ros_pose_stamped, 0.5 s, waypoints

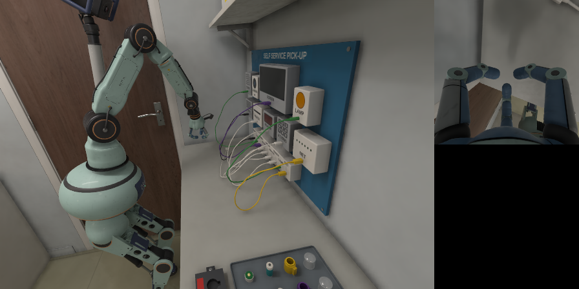R 370 273 95, 10 33 -94, -32 -88 -34, 27, tips 0 -21 133, 18 11 132, -18 11 133. Base. Camera 320 -836 539, 12 90 -42, 98 -17 -9
pose: {position: {x: 0.3702, y: 0.2732, z: 0.0947}, orientation: {x: -0.970, y: 0.170, z: -0.021, w: 0.172}}
gripper: {position: 0.0265}
thumb: {thumb_x: 0.0000, thumb_y: -0.0213, thumb_z: 0.1326}
index: {index_x: 0.0183, index_y: 0.0107, index_z: 0.1324}
middle: {middle_x: -0.0183, middle_y: 0.0108, middle_z: 0.1328}
base: {forward: 0.0000, left: 0.0000, turn_left: 0.000}

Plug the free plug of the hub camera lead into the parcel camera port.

pose: {position: {x: 0.3878, y: 0.2931, z: 0.0797}, orientation: {x: -0.972, y: 0.147, z: -0.027, w: 0.181}}
gripper: {position: 0.0266}
index: {index_x: 0.0184, index_y: 0.0111, index_z: 0.1324}
middle: {middle_x: -0.0183, middle_y: 0.0110, middle_z: 0.1327}
base: {forward: 0.0000, left: -0.0001, turn_left: 0.000}
